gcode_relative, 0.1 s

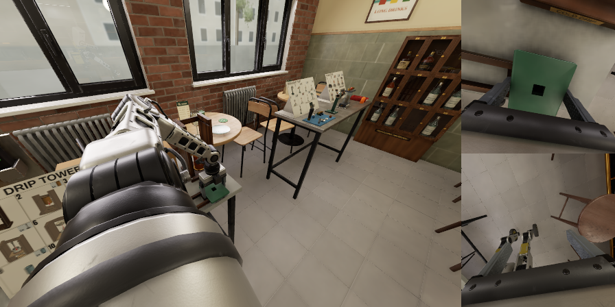R 325 -301 325, 0 0 -100, 0 -100 0, 110. L 263 546 23, 0 0 -100, 99 14 0, 99. Base. Head 60 35. Camera 84 76 588, 41 71 -58, 87 -50 0

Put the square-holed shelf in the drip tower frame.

T2 G91 G1 X0.0 Y0.0 Z0.0 A0.0 B0.0 C0.0 S89.0
